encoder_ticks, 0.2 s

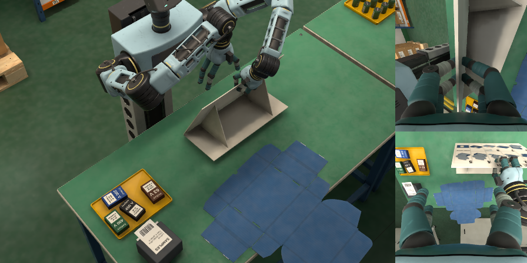R joints 119 11 -69 86 119 -115 -3, 348 8 1281, 0 0 -100, 0 100 0, 112, tips 19 -66 131, 19 66 131, -19 66 131, -19 -66 131. L joints -45 137 45 121 -41 84 53, 293 179 1057, -50 0 -86, 86 0 -50, 0, tips 19 6 130, 19 -6 131, -19 -6 131, -19 6 131. Torso joints 732. Base. Camera 1193 -799 2500, -46 39 -80, 66 76 -1
3398,2168,1258,3021,3402,736,2012,112,19,-66,131,19,66,131,-19,66,131,-19,-66,131,1541,3603,2559,3419,1587,3001,2646,0,19,6,130,19,-6,131,-19,-6,131,-19,6,131,732,0,0,2048

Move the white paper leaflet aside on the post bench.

3398,2168,1258,3022,3403,736,2013,112,19,-66,131,19,66,131,-19,66,131,-19,-66,131,1541,3604,2559,3418,1589,3003,2645,0,19,-16,116,19,30,103,-19,30,103,-19,-30,103,732,0,0,2048
